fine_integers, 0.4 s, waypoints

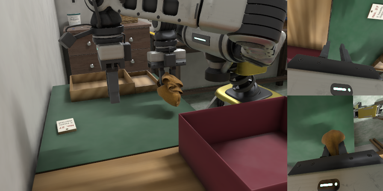R 274 83 68, 1 10 -99, -99 11 0, 19. L 482 253 144, 0 0 -100, -10 -99 0, 32. Base. Camera 586 796 350, -29 -89 -36, -94 33 -5
27408,8329,6784,-20426,22785,1055,1858,48230,25290,14357,31359,-1613,10,3181,0,0,0

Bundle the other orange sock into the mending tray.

27505,8070,8284,-20465,22805,1050,914,48234,25295,14350,31361,-1611,10,3181,-1,2,2
